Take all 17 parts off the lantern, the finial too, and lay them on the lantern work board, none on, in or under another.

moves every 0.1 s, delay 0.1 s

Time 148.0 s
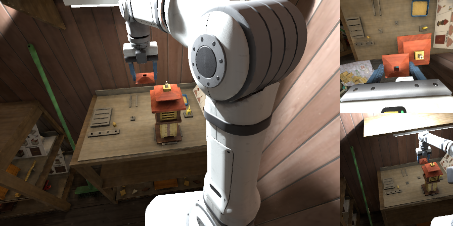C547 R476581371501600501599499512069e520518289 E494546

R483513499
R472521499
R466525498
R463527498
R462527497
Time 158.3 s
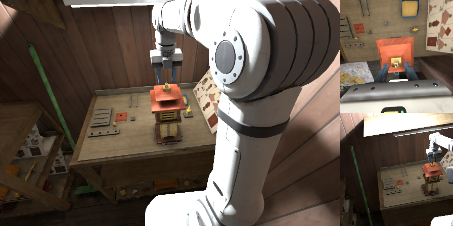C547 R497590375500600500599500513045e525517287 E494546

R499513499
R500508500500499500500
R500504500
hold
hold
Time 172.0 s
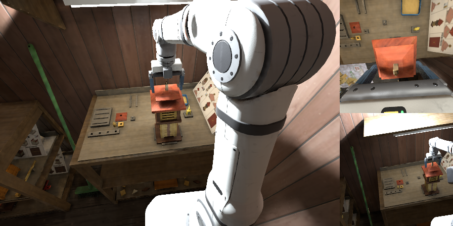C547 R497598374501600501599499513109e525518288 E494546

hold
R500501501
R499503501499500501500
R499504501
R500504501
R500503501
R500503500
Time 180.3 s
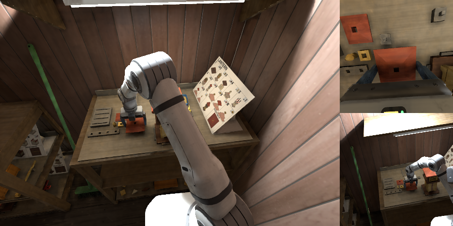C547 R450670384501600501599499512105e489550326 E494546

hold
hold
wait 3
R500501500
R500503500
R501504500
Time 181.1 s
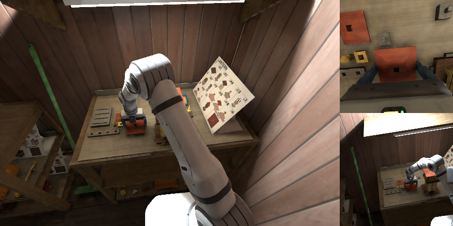C547 R450673384501600501599499512105e489551327 E494546

R501503500
R501503500
R500503500
R500503500
R500502500
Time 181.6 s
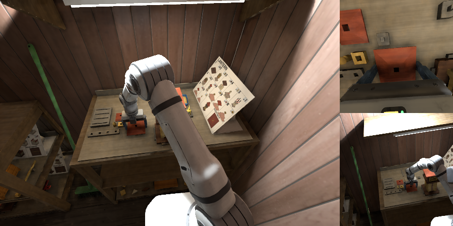C547 R450675384501600501599499512105e488553328 E494546

R500503499
R500503499
R500504500
R500499500
hold
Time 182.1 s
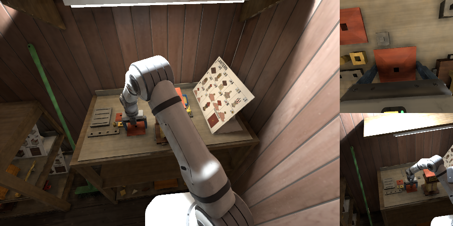C547 R450676384500600501599500512105e488553329 E494546

hold
hold
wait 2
R500500500500500500514
hold
hold
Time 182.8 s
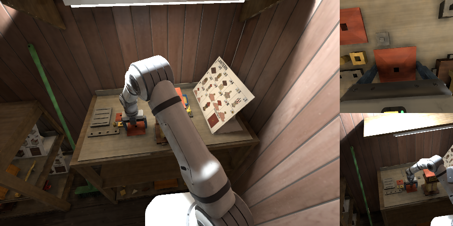C547 R450676384501600501599499512105e488553328 E494546

hold
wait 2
R500497500
R500493500
R500487500
R500481500
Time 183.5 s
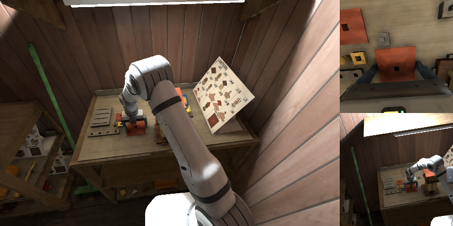C547 R450675384501600501599499512110e488552328 E494546

R499470499
R498459497500500500495
R495453495
R491454494
R489456494500500500495
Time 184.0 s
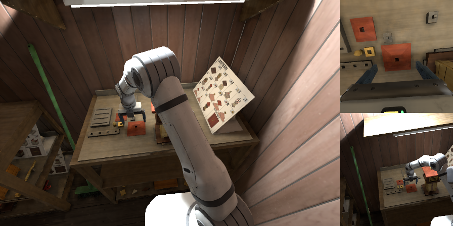C547 R449658383501600501599499512105e492544322 E494546

R491456493
R495455490500500500495
R497454488
R499455485499500500495
R500456484
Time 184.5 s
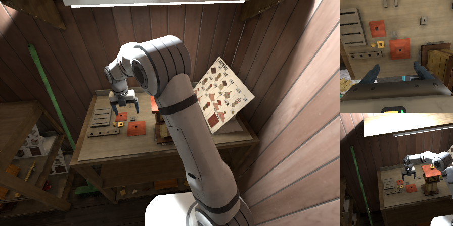C547 R445636378501600501599499512095e496535312 E494546

R502456484500500500495
R503456485
R508457487500500500495
R514460491
R524464497499500500495
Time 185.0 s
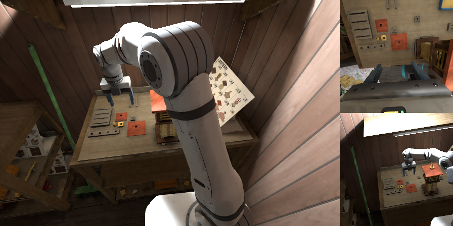C547 R447613371501600501599499512080e502527301 E494546

R532467500
R537469502500500500495
R537469502
R536469502500500499495
R536470503
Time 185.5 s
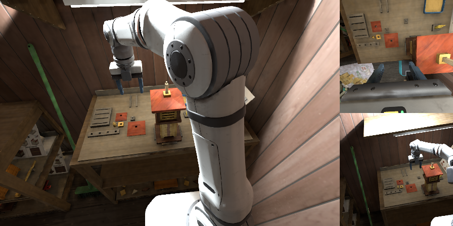C547 R462596370500600501599500512070e513521293 E494546

R538473505500500499495
R540477506500500500500
R542485507500499500495
R544494507499499500500
R541503507499499500495
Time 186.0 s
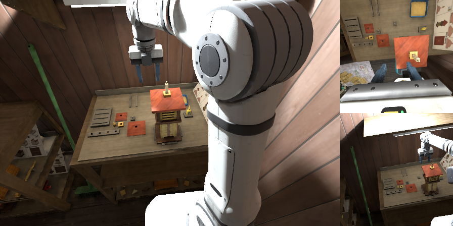C547 R482583373500600501599500513055e521518288 E494546

R535510506
R522520504500500500496
R510527502
R502526501
R500519501
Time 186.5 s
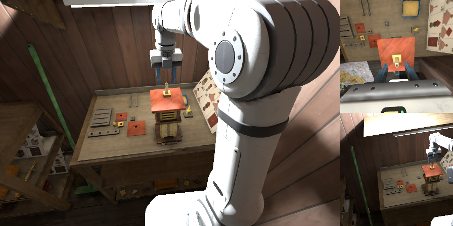C547 R497590375499600500599501513046e525517288 E494546

R500510500
hold
hold
hold
R500505499500500500503
R500511499500499500497
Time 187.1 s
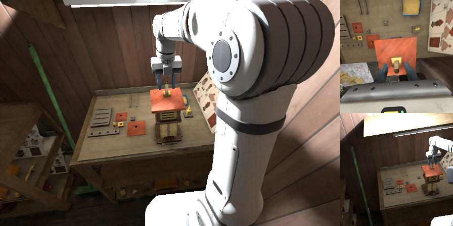C547 R497595375500600500599500513046e525518288 E494546

R500516499
R500518499500500500495
R500516499
R500510499
R500504500
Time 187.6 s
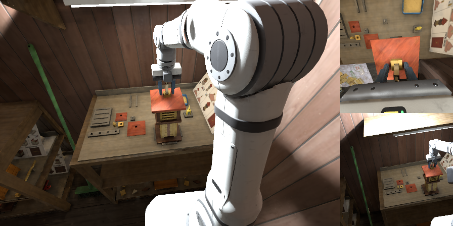C547 R497603375500600500599500514041e524518290 E494546

R500501500
hold
hold
R500499500500500500496
hold
hold
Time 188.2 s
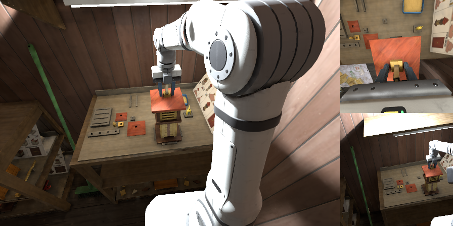C547 R497604374500600500599500514041e524518290 E494546

R500500500500500500496
hold
R500500500500500500496
hold
R500500500500500500496
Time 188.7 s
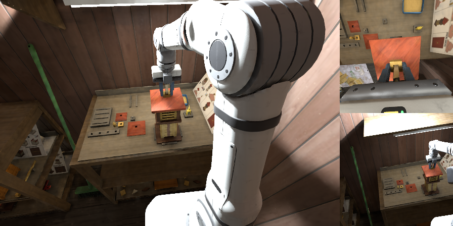C547 R497604374500600500599500514032e524518290 E494546

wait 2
R500499500
R500496499
R500494499
R500493500
R500494500
R501494500
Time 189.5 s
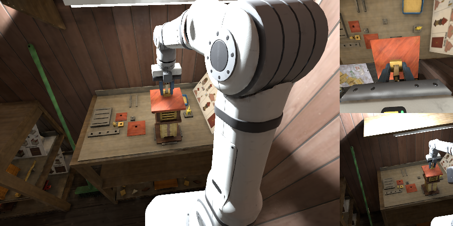C547 R497602374500600500599500514032e525518290 E494546

R501493499
R500493499
R500494500
R499494501
R500494500
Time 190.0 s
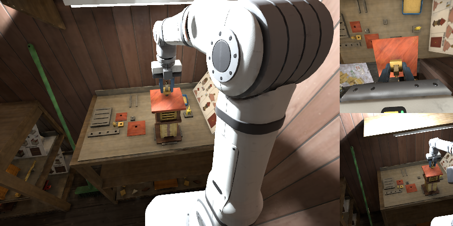C547 R497599374500600500599500514032e525518289 E494546

R500494500
R500494500
R500494500
R500494499
R500494499
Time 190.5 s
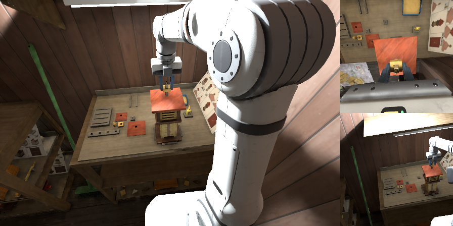C547 R497596374500600500599500514032e525518288 E494546

R500493500
R500493500
R500494500
R500494499
R501494500
